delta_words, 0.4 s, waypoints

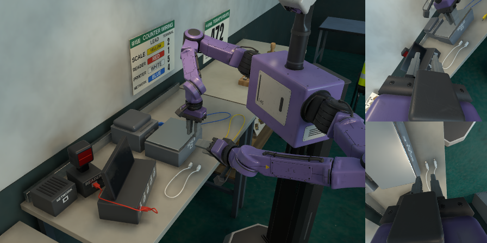R 53 818 1257, 0 100 0, 85 0 -53, 24. L 76 695 980, -59 30 75, 61 77 17, 32. Base. Camera 992, 1 52 85, 100 -1 0

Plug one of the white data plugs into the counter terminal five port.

R left 2 away 1 tipaway 0 L left 2 down 1 away 1 tipaway 0 B451499536
